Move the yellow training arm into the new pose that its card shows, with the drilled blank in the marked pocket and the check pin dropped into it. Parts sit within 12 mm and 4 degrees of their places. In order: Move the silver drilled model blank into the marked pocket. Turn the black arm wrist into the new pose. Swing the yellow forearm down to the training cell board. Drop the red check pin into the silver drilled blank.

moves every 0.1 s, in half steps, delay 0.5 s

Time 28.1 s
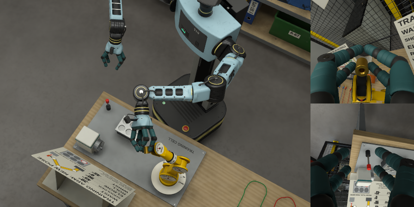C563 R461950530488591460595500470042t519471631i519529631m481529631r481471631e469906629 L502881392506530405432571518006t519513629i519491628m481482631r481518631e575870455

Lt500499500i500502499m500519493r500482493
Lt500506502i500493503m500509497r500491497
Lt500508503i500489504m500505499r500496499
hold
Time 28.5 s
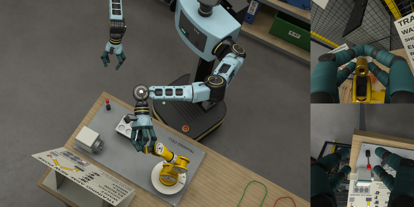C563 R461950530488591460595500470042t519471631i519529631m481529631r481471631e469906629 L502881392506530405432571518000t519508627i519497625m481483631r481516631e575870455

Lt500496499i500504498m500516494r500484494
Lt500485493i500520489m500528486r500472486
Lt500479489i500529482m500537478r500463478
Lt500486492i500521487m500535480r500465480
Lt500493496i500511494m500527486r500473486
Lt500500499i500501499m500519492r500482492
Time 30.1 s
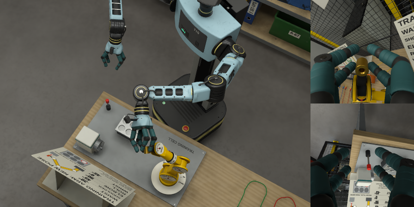C563 R461950530488591460595500470042t519471631i519529631m481529631r481471631e469906629 L502881392506530405432571518004t519512629i519492627m481482631r481517631e575870455

Lt500509504i500488505m500505499r500496499
Lt500507502
Lt500496498i500504498m500517493r500483493
Lt500484492i500521488m500529485r500471485
Lt500479489i500529481m500537478r500463478
Lt500485493i500522486
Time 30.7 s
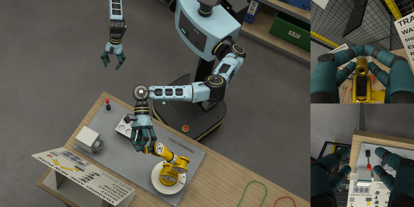C563 R461950530488591460595500470042t519471631i519529631m481529631r481471631e469906629 L502881392506530405432571518004t519513629i519493627m481482631r481517631e575870455

Lt500493497i500512493m500529485r500471485
Lt500499500i500503499m500520491r500480491
Lt500505502i500494503m500511496r500490496
Lt500509504i500488505m500505499r500496499
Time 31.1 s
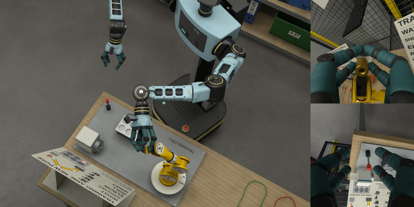C563 R461950530488591460595500470042t519471631i519529631m481529631r481471631e469906629 L502881392506530405432571518000t519508626i519497624m481483631r481517631e575870455

Lt500508503
Lt500496498i500505497m500518493r500482493
Lt500484492i500522487m500531484r500469484
Lt500479489i500529481m500537478r500463478
Lt500486492i500521486
Lt500493497i500511494m500529485r500471485
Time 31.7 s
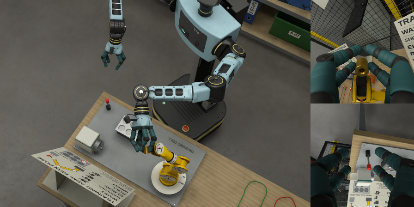C563 R461950530488591460595500470042t519471631i519529631m481529631r481471631e469906629 L502881392506530405432571518011t519515630i519488629m481482631r481518631e575870455

Lt500499500i500502499m500520491r500480491
Lt500505502i500493503m500511496r500490496
Lt500509504i500488505m500505499r500496499
hold
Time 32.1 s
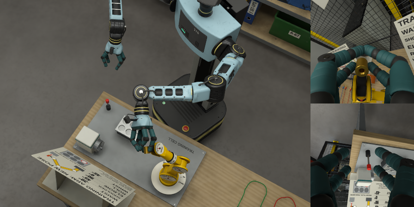C563 R461950530488591460595500470042t519471631i519529631m481529631r481471631e469906629 L502881392506530405432571518000t519508627i519497624m481483631r481517631e575870455

Lt500495498i500506497m500519492r500481492
Lt500482491i500523487m500532483r500468483
Lt500479489i500529482m500537478r500463478
Lt500487492i500520487
Lt500494497i500510494m500528486r500472486
L505498504497502500500t500500501i500501499m500519492r500481492
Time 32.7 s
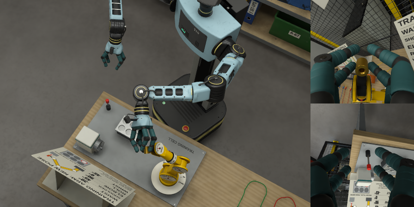C563 R461950530488591460595500470042t519471631i519529631m481529631r481471631e469906629 L502881392506530405432571518010t519515630i519489628m481482631r481518631e575870455

L505498507496504502500t500506503i500492504m500509497r500491497
L505496512493506502500t500509503i500488505m500505498r500496498e513492498
L505496515493508502500r500495498
L504494520490510502500t500496498i500505497m500517493r500483493
L505494522490512502500t500484493i500521488m500529485r500470485
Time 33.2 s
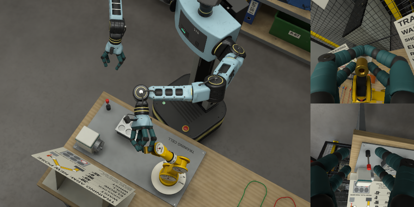C563 R461950530488591460595500470042t519471631i519529631m481529631r481471631e469906629 L502881392505530405432571518000t519509627i519497624m481483631r481517631e575870455

L505494525489512504500t500479489i500529481m500536478r500463478
L506496524489512504500t500485492i500521486
L507498522489510504500t500493496i500511494m500529485r500471485
L507500519490510502500t500499500i500502500m500520492r500480491
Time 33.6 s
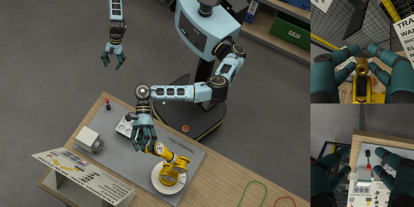C563 R461950530488591460595500470042t519471631i519529631m481529631r481471631e469906629 L502881394501526403432571518011t519515629i519488628m481482631r481518631e578868454

L509500521490510502500t500505503i500493504m500510497r500490497
L509500518493508502500t500509504i500488505m500505499r500496499
L507498514496506502500
Lt500496498i500505498m500518493r500482493
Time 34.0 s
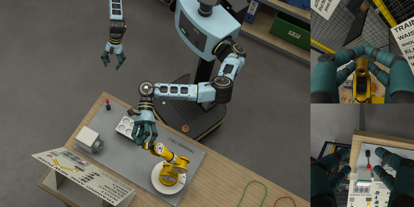C563 R461950530488591460595500470042t519471631i519529631m481529631r481471631e469906629 L502880397493519402432571518000t519508626i519498624m481483631r481517631e583868452

L504500501t500483492i500522488m500531484r500469484
Lt500479489i500529482m500536478r500463478
Lt500486492i500521486
Lt500493497i500511494m500528486r500471485
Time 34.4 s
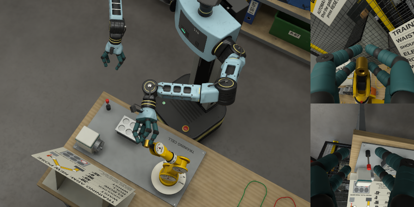C563 R461950530488591460595500470042t519471631i519529631m481529631r481471631e469906629 L503880400488514402432571519011t519516630i519489628m481482631r481518631e586868451

L506500502497500500500t500499500i500502499m500520492r500480491
L506502505496504502500t500506502i500493503m500510496r500490496
L509502511493506502500t500509503i500488504m500504498r500495498
L511502515490510502500m500505498
L514502520487512502500t500496499i500505498m500517493r500483493
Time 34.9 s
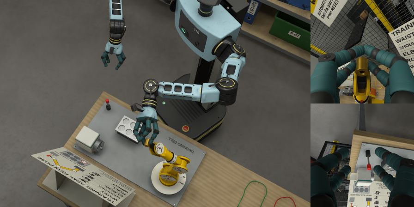C563 R461950530488591460595500470042t519471631i519529631m481529631r481471631e469906629 L503880401487514402432571519000t519508626i519497625m481483631r481517631e586868451

L515502523486514504500t500484493i500522489m500530485r500470485
L516504524486514504500t500479489i500529482m500537478r500463478
L515504523486514504500t500485492i500521486m500536479
L514506520486512504500t500492496i500511493m500529485r500471485
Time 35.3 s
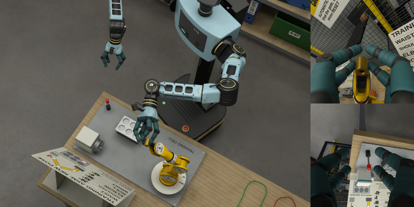C563 R461950530488591460595500470042t519471631i519529631m481529631r481471631e469906629 L503880401485511402432571518008t519514629i519490627m481481631r481518631e587868450

L516506519487512502500t500499500i500503499m500520492r500480491
L517508520489512504500t500505502i500493503m500510496r500489496e529524488
L519508518489512504500t500509504i500488505m500504499r500496499e530530486
L517508517489512504500e527532486
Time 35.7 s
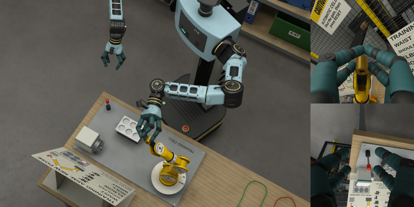C563 R461950530488591460595500470042t519471631i519529631m481529631r481471631e469906629 L505881405476502403432571518000t519508626i519498624m481483631r481516631e594870448

L515508513489512504500t500496499i500505498m500517494r500483493e525528489
L514508512490510502500t500484492i500522488m500530485r500470484e519520493
L512506510492508504500t500479488i500529481m500537478r500463478e515516495
L511504509t500486492i500520486m500535479r500465479
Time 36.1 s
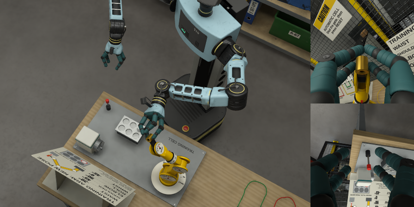C563 R461950530488591460595500470042t519471631i519529631m481529631r481471631e469906629 L507882408469495405432571519003t519512629i519493627m481482631r481518631e599873446

Lt500494497i500510494m500527486r500472486
Lt500500501i500501499m500518492r500481492
L500498503498500499500t500506503i500492504m500508497r500491497
Lt500509503i500488505m500504499r500495499
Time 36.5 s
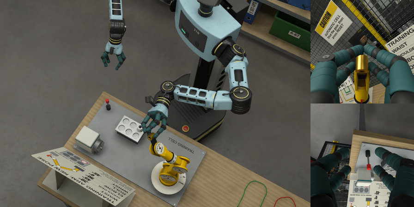C563 R461950530488591460595500470042t519471631i519529631m481529631r481471631e469906629 L509883410463489408432571519000t519508627i519497625m481483631r481516631e603877445

L502498501t500507502
Lt500496499i500505498m500516494r500483494
Lt500484493i500521488m500529485r500471485
Lt500479489i500529482m500536479r500463478
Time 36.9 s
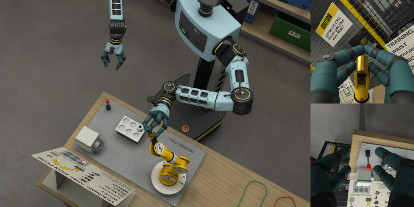C563 R461950530488591460595500470042t519471631i519529631m481529631r481471631e469906629 L509884411462488408432570519000t519509627i519497625m481483631r481517631e604878445

Lt500485491i500521486r500464478
Lt500492495i500513491m500530483r500470483
Lt500509502i500493502m500510495r500490495
Lt500527505i500469507m500487500r500513500
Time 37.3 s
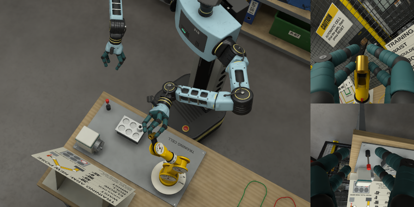C563 R461950530488591460595500470042t519471631i519529631m481529631r481471631e469906629 L509884411462488408432571518000t519509628i519495626m481483631r481517631e604878445

Lt500529505i500462507m500480501r500520501
Lt500523502i500469504m500477500r500523500
Li500484501m500486500r500514500
Lt500503500i500495500m500495500r500505500
hold
Lr500499500
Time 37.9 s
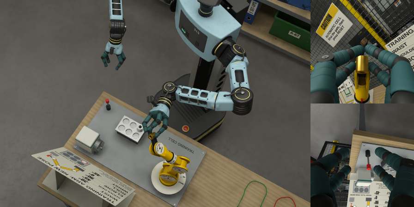C563 R461950530488591460595500470042t519471631i519529631m481529631r481471631e469906629 L509884411462488408432571518009t519516629i519491626m481482630r481518630e604878445

Lt500499500i500501500
hold
hold
Lt500499500i500501500
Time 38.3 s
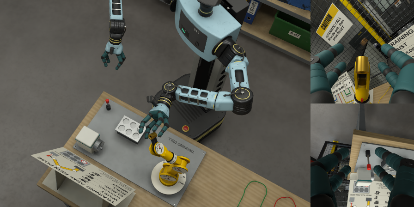C563 R461950530488591460595500470042t519471631i519529631m481529631r481471631e469906629 L509884411462487408432571518060t519538631i519462631m481463631r481537631e604878445

L504502498
L508506494
L513512485
L515516479
L516520475e516528493
L516520475
L518520473
L518518476
L518520476
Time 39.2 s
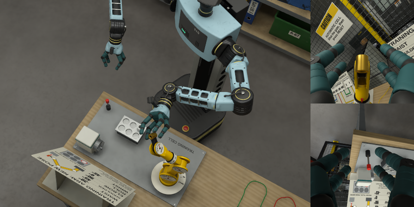C563 R461950530488591460595500470042t519471631i519529631m481529631r481471631e469906629 L510885409462487408432571518059t519537631i519462631m481463631r481537631e605879444

L516520475
L516520475
L516520475
L515516479
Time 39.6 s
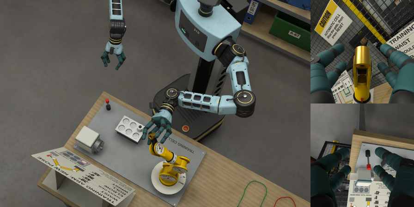C563 R461950530488591460595500470042t519471631i519529631m481529631r481471631e469906629 L512888405462488408432571518059t519537631i519462631m481463631r481537631e608882444

L513512485
L509506492
hold
hold
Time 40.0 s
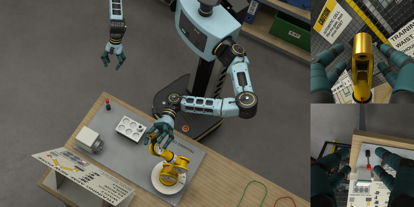C563 R461950530488591460595500470042t519471631i519529631m481529631r481471631e469906629 L515892400462487408432571518059t519537631i519462631m481463631r481537631e611885443

L502500501
hold
hold
Lt500488500i500512500m500512500r500488500
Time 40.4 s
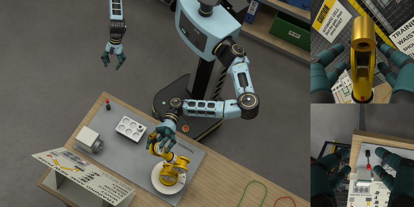C563 R461950530488591460595500470042t519471631i519529631m481529631r481471631e469906629 L517894397462487408432571518059t519537631i519462631m481463631r481537631e613886443

hold
Lt500488500i500512500m500512500r500488500
Li500511500m500507500r500493500
Lt500494500i500505500m500505500r500495500
Lt500499500i500502500m500505500r500499500
Lt500490496i500514495m500514495r500485495
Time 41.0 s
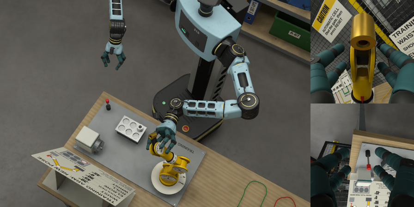C563 R461950530488591460595500470042t519471631i519529631m481529631r481471631e469906629 L517894397462487408432571518048t519532632i519467631m481467631r481532631e613886443

Lt500481492i500528488m500528488r500472488
Lt500475489i500536482m500535482r500464482
L502498504502500501500t500475490i500536482m500535482r500464482
Lt500475489i500536481m500536481r500464481
hold
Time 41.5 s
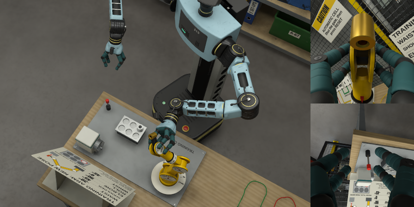C563 R461950530488591460595500470042t519471631i519529631m481529631r481471631e469906629 L517895397462488408432571518031t519524631i519477631m481477631r481524631e613886443

L503498503500500500500
hold
hold
L499498504501502498500
L495500506502504494500
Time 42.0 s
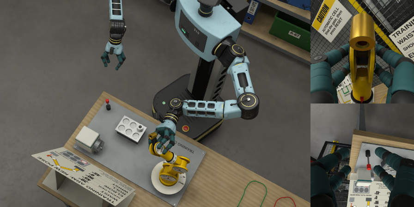C563 R461950530488591460595500470042t519471631i519529631m481529631r481471631e469906629 L517895397463488408432571519028t519522630i519478631m481478631r481522631e612886443

L488504508503506490500
L481506510506508487500
L473508514507510482500
L467510514510512479500
L463512516509514477500e487482502
L461512515511514475500
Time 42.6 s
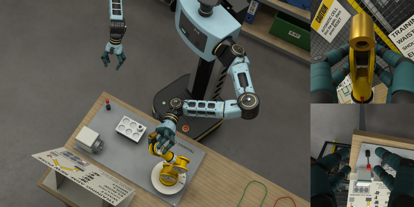C563 R461950530488591460595500470042t519471631i519529631m481529631r481471631e469906629 L516895397461490408434572520028t519522630i519478631m481478631r481522631e612886443

L461514515511514475500
L464514514514514475500
L467516514514512475500
L470516514512512476500
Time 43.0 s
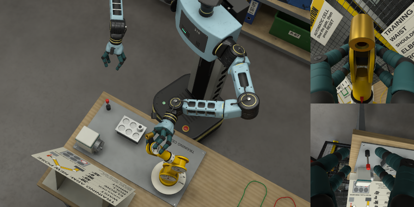C563 R462950530487591460595500470042t519471631i519529631m481529631r481471631e469906629 L512897398455498410443578527028t519522630i519478631m481478631r481522631e611885443

L473518516512514476500
L477520517512516476500
L480522520514518475500t499476490
L485524521512518473500
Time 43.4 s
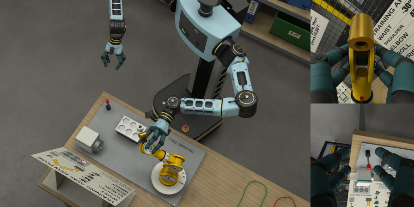C563 R461950530488591460595500470042t519471631i519529631m481529631r481471631e469907629 L505900400449511414458583536028t519522630i519477631m481478631r481522630e609882444

L485522524512520473500e489482504
L482522527512520473500
L478520529512520473500
L477520530512518473500
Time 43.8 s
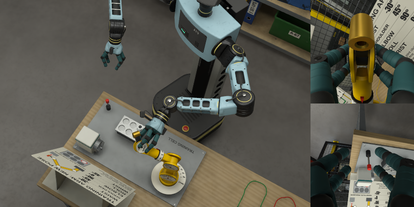C563 R461950530488591460595499470042t519471631i519529631m481529631r481471631e469907629 L500904402445524420473585545028t519522630i519477631m481478631r481522630e606880444

L476518535512518473500
L475518536511518475500
L475520536509518474500
L476522535509518474500
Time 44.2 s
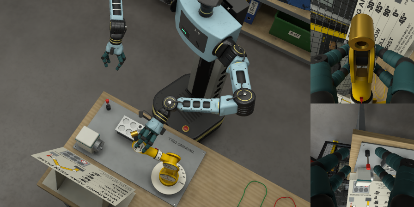C563 R462950529487591460595500470042t519471631i519529631m481529631r481471631e469906629 L498909405442538428491585553028t518522630i519478631m481478631r481522630e605878445

L482522534510516472500
L486522532510514472500
L488520529509512477500e468484510
L491518526507510480500
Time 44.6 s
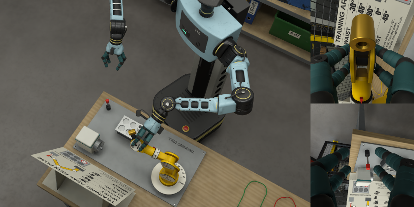C563 R462950530487591460595500470042t519471631i519529631m481529631r481471631e469906629 L495913409443552436509581558028t518522630i519478631m481478631r481522630e602876445

L493514520506508484500
L497508513503506487500
L501504508
L502500507501502496500
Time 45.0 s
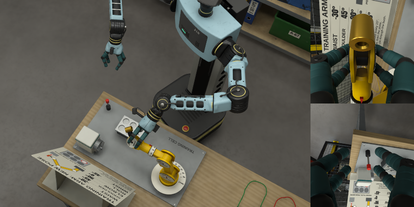C563 R461950530487591460595500470042t519471631i519529631m481529631r481471631e469906629 L492918414447564444526575561028t518522630i519478631m481478631r481522630e597874446

Li500537480m500536480
hold
hold
L500500506500502497500
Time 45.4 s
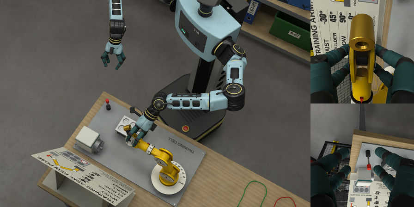C563 R461950530488591460595500470042t519471631i519529631m481529631r481471631e469907629 L491921416450569448535571561028t518522630i519478631m481478631r481522630e595873447

L501504508501502493500
L501510514502504488500
L500514518503506484500
L498520524506510481500t500477491
L498524527507510477500
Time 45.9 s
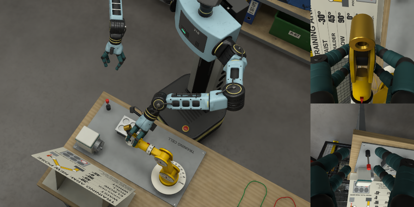C563 R461950530488591460595500470042t519471631i519529631m481529631r481471631e469907629 L491921417450570449536570561028t518522630i519478631m481478631r481522630e594873447

L498528530505510475500
L498530533505510473500
L500530531505510473500
L501530530504510474500
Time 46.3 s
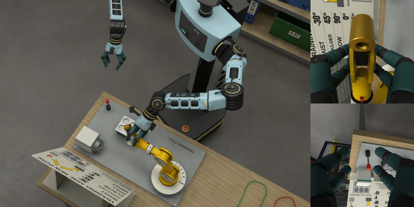C563 R461950530488591460595500470042t519471631i519529631m481529631r481471631e469907629 L491923418454574451542567561028t518522630i519478631m481478631r481522630e592872448

L504528529504510474500
L506528526502508473500
L508528525502508473500
L509528523501508474500
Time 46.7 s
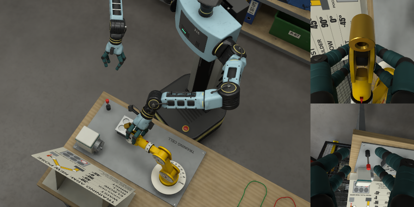C563 R461950530488591460595500470042t519471631i519529631m481529631r481471631e469907629 L491927422461580455553559561028t518522630i519478631m481478631r481522630e589872448

L512530523501506474500
L514528520499506476500e464500514
L516528519498504475500
L517528517498506475500
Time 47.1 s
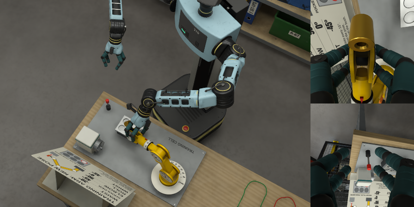C563 R461950530488591460595500470042t519471631i519529631m481529631r481471631e469907629 L491932427471586459564549559028t519522630i519478631m481478631r481522630e584873450

L514530517498504475500
L513532519499504473500
L513532522498504475500
L512530526498504475500
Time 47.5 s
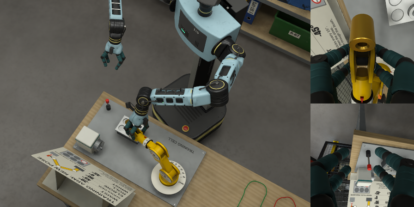C563 R461950530488591460595500470042t519471631i519529631m481529631r481471631e469906629 L492938431483590460574539556028t519522630i519478631m481478631r481522630e578873452

L512530529497504476500
L512530529497504476500
L511532527495504478500
L511532527495502478500
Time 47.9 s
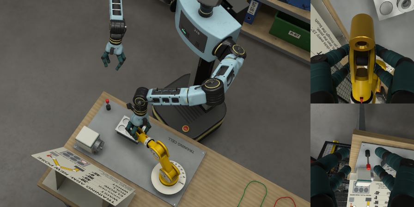C563 R462950529488591460595500470042t519471631i519529631m481529631r481471631e469907629 L496943432496591459580528554028t518522630i519478631m481478631r481522630e573874454

L512530526495502478500
L515528523495500478500
L516528521494500479500e471528512
L517528520494500479500e475530511
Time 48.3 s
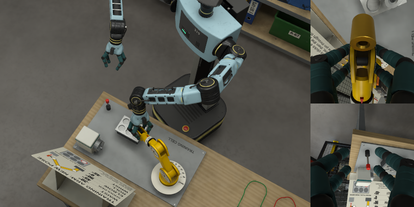C563 R462950529487591460595500470042t519471631i519529631m481529631r481471631e469907629 L498948435507590457584518551028t518522630i519478631m481478631r481522630e568876456

L515524516494500482500
L515520513495500485500t501477491i499537480m499537480r499464482
L512514510495500488500
L509508508496500492500
